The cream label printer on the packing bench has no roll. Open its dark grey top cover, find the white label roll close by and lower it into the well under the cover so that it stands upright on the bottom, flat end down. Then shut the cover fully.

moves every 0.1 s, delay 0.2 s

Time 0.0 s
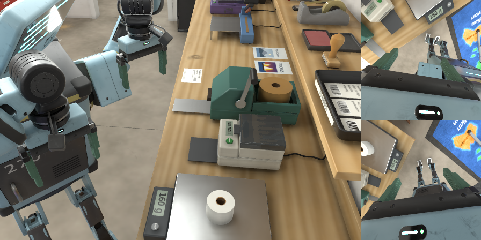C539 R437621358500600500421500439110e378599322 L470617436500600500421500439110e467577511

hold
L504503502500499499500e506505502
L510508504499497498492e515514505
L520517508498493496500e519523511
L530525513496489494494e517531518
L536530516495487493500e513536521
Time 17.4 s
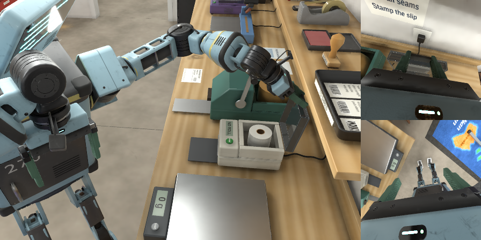C539 R438621358500600500421500439110e378599322 L594650456577563490487500401049e496622515

L447511505501500510500e474482518
L447520505501500511500e474483516
L448527505501501511500e476486513
L453535504502501511500e481490510
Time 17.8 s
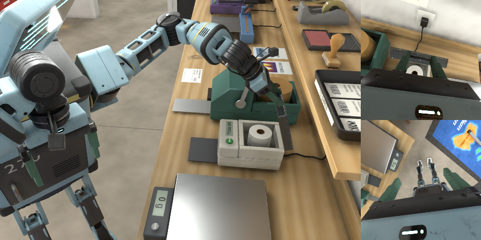C539 R437621358500600500421500439110e378599322 L573651458570571491488500401050e486614523

L460540503501500510500e487494506
L466546503501500511500e494498503
L473547502502501511506e501501500
L482541501502500509500
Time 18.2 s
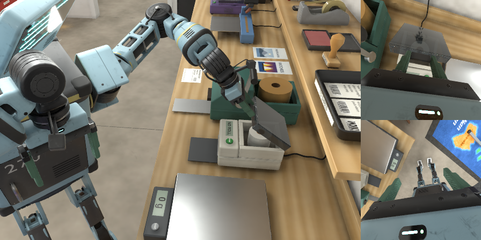C539 R437621358500600500421500439110e378599322 L553665461559580492487500401050e477609528

L489533500500500507500
L493524500500501504500
L496516500501500503514
L497509500
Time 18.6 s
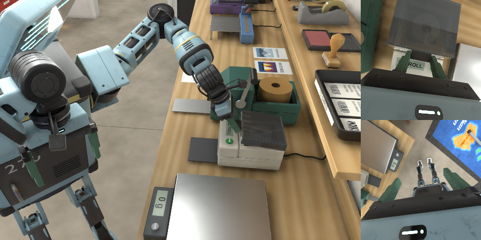C539 R438621358500600500421500439110e378599322 L545683462549587494487500401050e478610527

hold
L501501501
hold
hold
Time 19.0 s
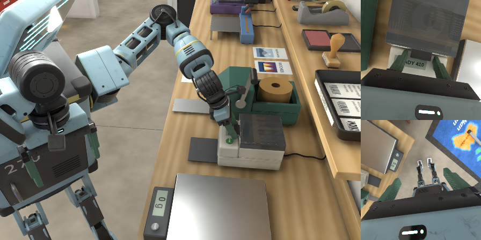C539 R437621358500600500421500439110e378599322 L544687462547588494487501401064e480611526

hold
L498494500
L494487501500500500509
L490475501
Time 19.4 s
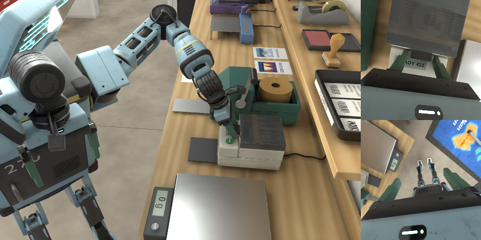C539 R437621358500600500421500439110e378599322 L544687462547588494487501401064e480611526

L488465501500500500528e482491508
L489461501e483492508
L493462501500500501523e486493505
L497470501e491495503
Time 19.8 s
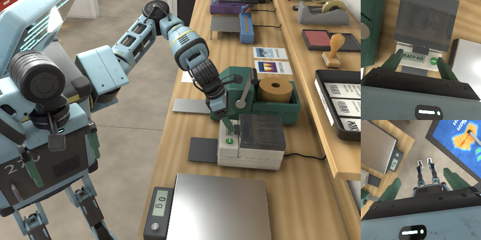C539 R437621358500600500421500439110e378599322 L539675462547588494487500401094e474608528

L498481500
L499490500
hold
hold
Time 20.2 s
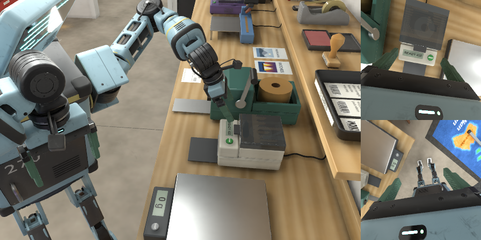C539 R437621358500600500421500439110e378599322 L538664463546589494487500401110e470605530

hold
hold
hold
hold
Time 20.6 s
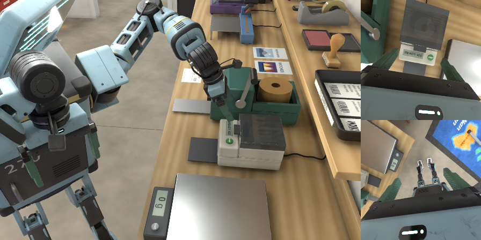C539 R437621358500600500421500439110e378599322 L538664463546589494487500401110e470605530

hold
hold
hold
hold
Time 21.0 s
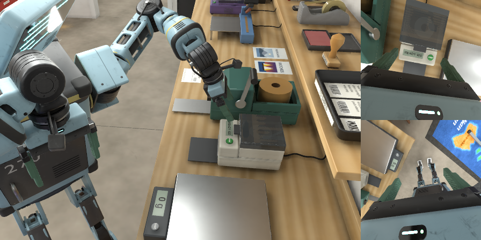C539 R437621358500600500421500439110e378599322 L538664463546589494487500401110e470605530

done
